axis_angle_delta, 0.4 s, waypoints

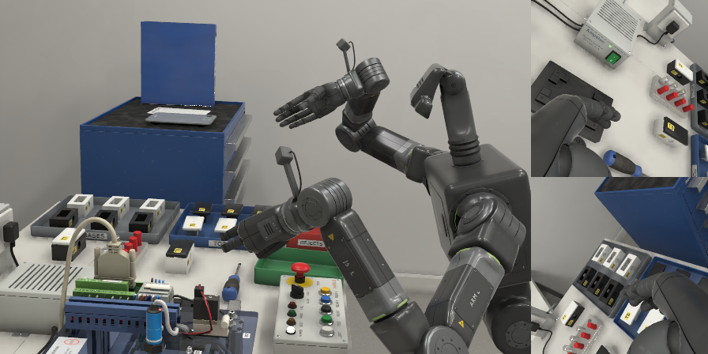R 500 -188 359, 70 61 -37, 53 -79 -32, 96, tips 15 -12 123, 21 106 124, 4 106 125, -13 107 122, -28 104 102. L 549 252 200, 16 -92 -36, -84 -32 44, 96, tips 15 12 123, 23 -106 124, 6 -106 125, -10 -40 66, -21 -39 60. Camera 464 1445 614, 5 -97 -25, -100 -7 4

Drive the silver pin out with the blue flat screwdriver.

right position: -0.6 0.0 -1.7; rotation: 0.06 -0.99 -0.09 0.7
left position: -0.4 0.0 -1.6; rotation: 0.01 -1.00 -0.06 0.7; thumb: 0.0 0.0 0.0; index: 0.0 0.0 0.0; middle: 0.0 0.0 0.0; ring: 0.0 0.0 0.0; little: 0.0 0.0 0.1
